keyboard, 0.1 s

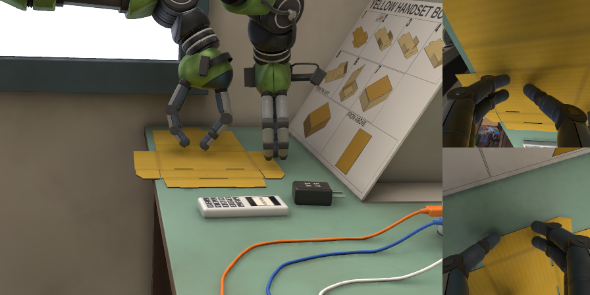R 99 270 1056, 8 98 -19, -6 -19 -98, 41, tips 0 -30 145, 12 28 146, -12 28 146. L -32 266 1080, -12 95 -28, 99 9 -11, 17, tips 0 18 146, 12 -16 146, -12 -16 146. Base. Camera 293, 1 25 97, 100 -4 0

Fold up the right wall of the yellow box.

R> d3 s13 q3 j1 x1 L> f6
